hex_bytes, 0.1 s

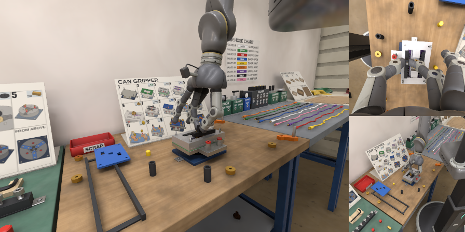R 73 132 460, -20 98 -10, -55 -3 84, 3, tips 0 -14 175, 30 94 176, 0 12 177, -30 95 177. Base. Camera 241, -1 22 98, 100 6 0

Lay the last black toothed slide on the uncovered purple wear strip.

8008128017F17E87FCFFF800800800800800800800800800800800800800800800
